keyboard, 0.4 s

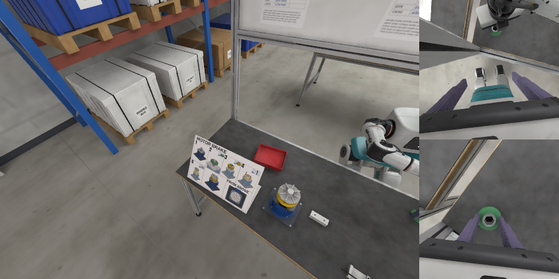R 949 969 287, 0 100 0, -99 0 12, 52. L 1058 755 447, 0 100 0, -96 0 28, 128. Base. Camera 989, -7 74 67, 100 9 0

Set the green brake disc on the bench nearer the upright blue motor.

R> x40
